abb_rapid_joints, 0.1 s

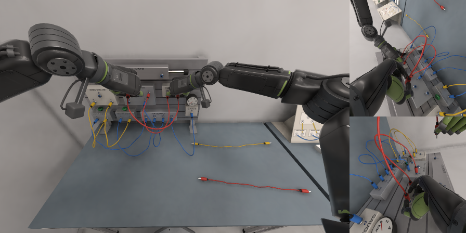R joints 109 28 -104 85 105 -33 -51, 617 -11 1144, 65 6 -76, -5 100 3, 10, tips 17 29 107, 18 64 108, 7 43 71, -10 41 62, -22 40 55. L joints 114 54 -82 119 84 -71 -26, 482 166 1228, 66 30 -69, -21 95 21, 4, tips 17 -32 106, 18 -56 109, 6 -45 64, -11 -43 57, -22 -42 52. Torso joints 464. Base. Head 0 40. Camera 109 1 1442, 76 0 -65, 0 -100 0
T_ROB_R: MoveAbsJ [108.6,28.2,-103.8,84.5,105.0,-32.9,-51.3], vmax, fine, tool0;
T_ROB_R: g_MoveTo 10.0;
T_ROB_R: Set_thumb [17.4,29.0,106.8];
T_ROB_R: Set_index [17.7,64.4,107.7];
T_ROB_R: Set_middle [6.6,43.5,70.7];
T_ROB_R: Set_ring [-10.2,40.9,61.7];
T_ROB_R: Set_little [-21.9,39.7,55.1];
T_ROB_L: MoveAbsJ [113.7,53.6,-82.1,118.7,84.2,-70.5,-26.3], vmax, fine, tool0;
T_ROB_L: g_MoveTo 3.6;
T_ROB_L: Set_thumb [16.7,-31.7,106.3];
T_ROB_L: Set_index [18.4,-55.9,108.7];
T_ROB_L: Set_middle [6.3,-44.7,63.9];
T_ROB_L: Set_ring [-10.6,-43.1,56.7];
T_ROB_L: Set_little [-22.1,-41.9,51.6];
Set_torso [463.9];
Set_base [0.0,0.0,0.0];
Set_head [0.0,40.1];

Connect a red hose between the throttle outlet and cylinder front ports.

T_ROB_R: g_MoveTo 8.9;
T_ROB_R: Set_thumb [17.4,30.5,107.0];
T_ROB_R: Set_index [17.1,63.9,108.0];
T_ROB_R: Set_middle [5.8,43.0,72.9];
T_ROB_R: Set_ring [-10.2,40.8,64.0];
T_ROB_R: Set_little [-20.9,38.7,59.1];
T_ROB_L: g_MoveTo 0.5;
T_ROB_L: Set_thumb [16.2,-33.7,104.4];
T_ROB_L: Set_index [20.0,-50.7,105.8];
T_ROB_L: Set_ring [-10.8,-43.2,56.4];
T_ROB_L: Set_little [-21.7,-41.9,51.7];
Set_base [0.1,0.0,0.0];
